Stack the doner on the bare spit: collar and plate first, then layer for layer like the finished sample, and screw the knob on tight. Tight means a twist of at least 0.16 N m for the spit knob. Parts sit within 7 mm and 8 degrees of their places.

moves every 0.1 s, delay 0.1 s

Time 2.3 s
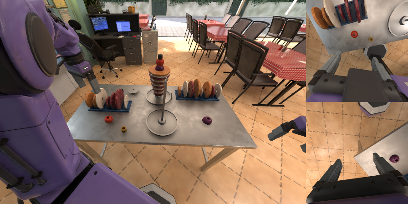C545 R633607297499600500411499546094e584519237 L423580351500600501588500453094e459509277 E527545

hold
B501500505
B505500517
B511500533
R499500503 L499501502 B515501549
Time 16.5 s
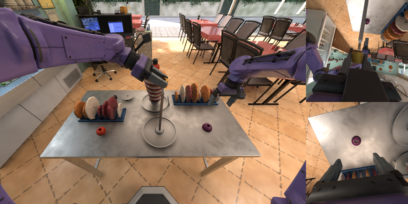C545 R589607351499600500400499501094e573519276 L510563339583555489514499599033e442512266 E500545

L500518500
L500521500e506502503
L500524500
L500528500
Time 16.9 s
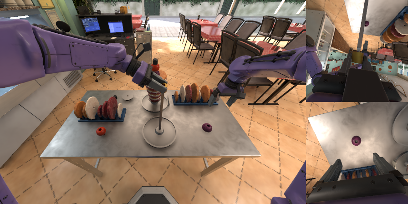C545 R589607351499600500400499501094e573519276 L511570339583555490513499599033e443513267 E500545

L500532500
L500537500
L500541500e508509514
L501544500e510510516
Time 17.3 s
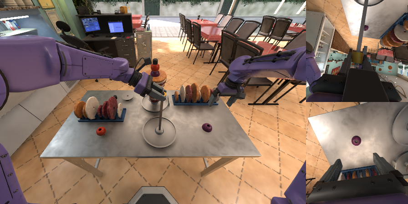C545 R589607351499600500400499501094e573519276 L511582339583555490513499599033e444515270 E500545

L501546500e509512518
L500547500e507514520
L499547500
L499547500
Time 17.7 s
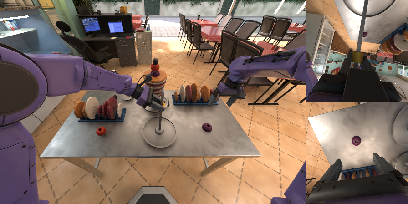C545 R589607351499600500400499501094e572519276 L511600339583555490513499599033e447519277 E500545

L499547499
L499545498e506519520
L499544498e507519519
L499545499e507522521
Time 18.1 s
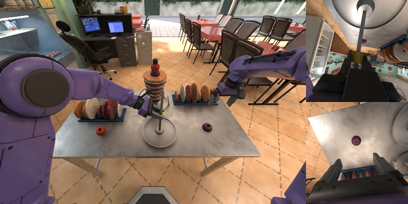C545 R589607351499600500400499501094e573519275 L511617339583555490513499599033e449526286 E500545

L500547500e499526524
L500547500e493528525
L500545499
L500538500
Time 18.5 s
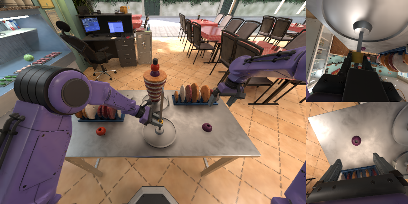C545 R589607351499600500400499501094e572519275 L511635339583555490513499599033e449536294 E500545

L499533500
L499523500
L499515499
L499508500
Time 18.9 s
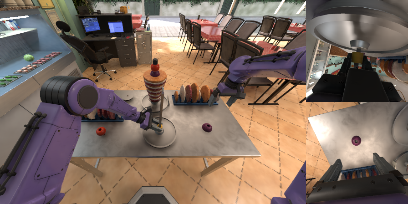C545 R589607351499600500400499501094e572519276 L511646339583555490513499599033e448545301 E500545

hold
L500501500
hold
hold
L500500500500500500517
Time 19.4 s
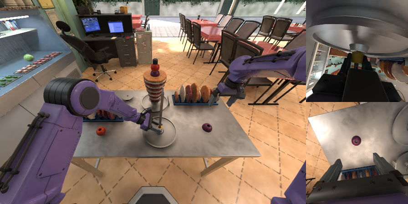C545 R589607351499600500400499501094e572519276 L511648339583555490513499599033e448547302 E500545

hold
hold
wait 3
L498498500
L496497500
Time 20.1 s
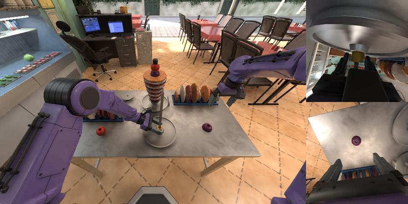C545 R589607351499600500400499501094e573519276 L511648339583555490513499599050e448547302 E500545

L489493501
L483489502501500500503e494490495
L476482504e490485493
L472476505503499500495e487481490
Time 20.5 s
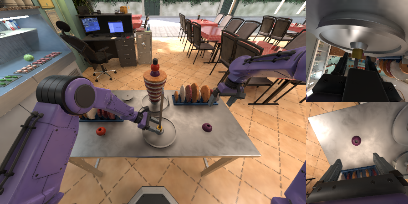C545 R589607351499600500400499501094e573519276 L506645340583555491513498599053e446544301 E500545

L471469507505498500500e484475486
L471464509508497500495e484472482
L472458511510497499495e484470478
L471456512511496499495e484470476
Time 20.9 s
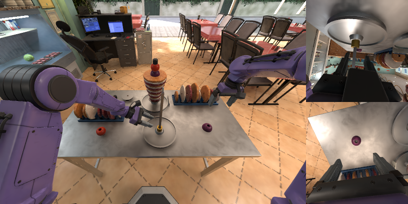C545 R589607351499600500400499501094e573519276 L495633343583556497510490599043e441536296 E500545

L471455512511496499495e484472474
L471456512511496499495e484475474
L471456512511496499495e485477473
L472456512512496499495
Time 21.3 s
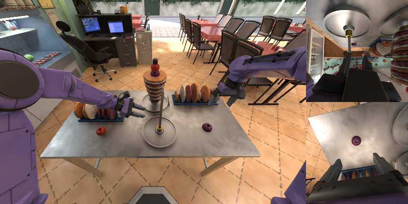C545 R589607351499600500400499501094e573519276 L484616347584554510504476597033e435525286 E500545

L475460510511496500495
L479466508509497500495
L486478506505498500495
L492488504503499499495
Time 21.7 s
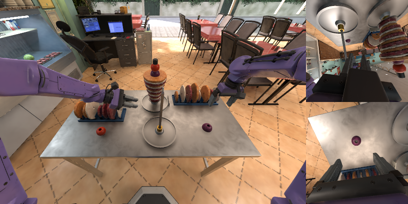C545 R589607351499600500400499501094e573519276 L475602351583552521499463593023e430518277 E500545

L496495503
hold
hold
hold
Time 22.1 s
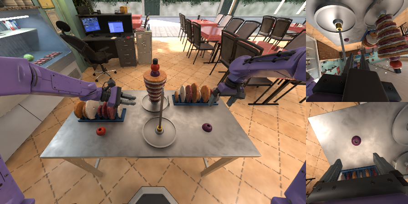C545 R589607351499600500400499501094e573519276 L474600352583551523498461592021e428517275 E500545

hold
L501502501500499501500
L500506502500498502500
L500511505499497504500e503502503
L499516508499496507500e500503505
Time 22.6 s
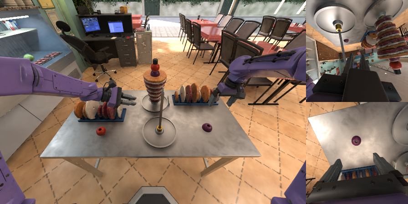C545 R589607351499600500400499501094e573519276 L474601353582552524498462592021e429517275 E500545

L498522511499495509500e498504507
L496527514500493512500e498505508
L494531516501492514500e498507510
L492533519503491516500e497508510
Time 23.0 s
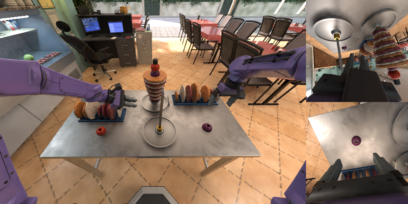C545 R589607351499600500400499501094e573519276 L473610357573562529496462592021e429519278 E500545

L490534521504490518500e497509512
L487533524506489519500e497510512
L485530526508489520500e497510513
L483526528510488521500e496511513
